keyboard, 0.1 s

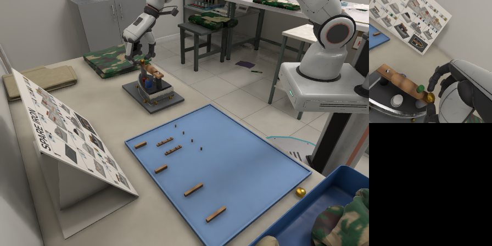R -189 424 964, 0 100 0, -81 0 -59, 13, tips 17 42 155, 33 89 157, 9 63 98, -14 59 88, -31 58 79. Base. Camera 551, -1 61 79, 100 2 0

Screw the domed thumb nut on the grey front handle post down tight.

> x10 thumb -2 2 0 index -1 -2 0
